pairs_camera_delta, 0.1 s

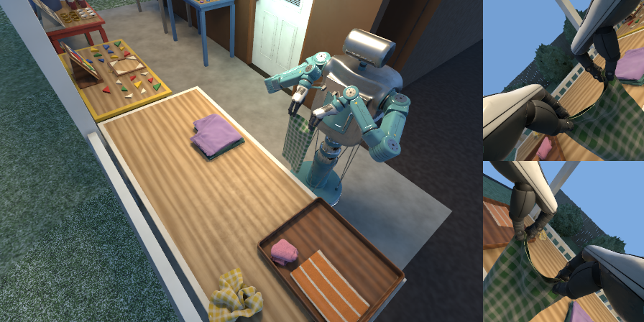R 268 -243 1290, -19 76 62, -58 42 -70, 0, tips 15 36 126, 22 50 125, 3 49 127. L 345 -165 1227, -26 68 68, 89 -10 44, 0, tips 16 -40 125, 20 -53 126, 4 -49 126. Base. Camera 1970, 4 -64 -77

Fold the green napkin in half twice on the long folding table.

R: position x=-1 y=+12 z=+15 rotation rx=+0.1 ry=+0.2 rz=-0.2 thumb thumb_x=+2 thumb_y=+22 thumb_z=-8 index index_x=-2 index_y=-13 index_z=-6 middle middle_x=+2 middle_y=-9 middle_z=-5 | L: position x=+1 y=+12 z=+14 rotation rx=+0.3 ry=+0.3 rz=-0.2 grip=+1 thumb thumb_x=+1 thumb_y=-20 thumb_z=-7 index index_x=+0 index_y=+13 index_z=-5 middle middle_x=+1 middle_y=+6 middle_z=-3
